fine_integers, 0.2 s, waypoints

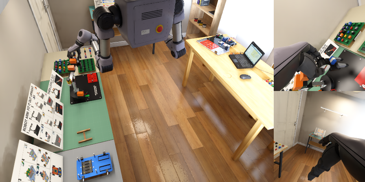R 473 -277 1247, 43 27 -86, 90 -22 38, 96, tips 15 -12 123, 26 105 124, 5 106 125, -16 106 122, -40 102 103. L 421 387 1100, -16 8 -98, -44 -90 -1, 29, tips 13 -26 124, 22 -69 126, 5 -69 125, -12 -41 56, -27 -39 52. Base. Camera -934 504 1947, 65 -32 -69, -44 -90 0
47322,-27676,124671,22613,19088,8003,9600,1504,-1198,12309,2592,10543,12444,500,10619,12530,-1610,10619,12174,-3972,10202,10318,42086,38690,109988,-30043,6966,2705,2884,1282,-2556,12361,2247,-6944,12579,500,-6938,12545,-1162,-4133,5650,-2738,-3857,5240,0,0,0

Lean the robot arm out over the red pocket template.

47300,-27694,124639,22610,19080,8000,9600,1500,-1193,12310,2592,10539,12445,500,10616,12531,-1610,10615,12175,-3972,10200,10320,41060,37765,111475,-29897,8037,1895,1355,2122,-6512,10637,2044,-4403,11659,500,-4729,11532,-1145,-4118,5652,-2733,-3933,5173,-1,-3,0
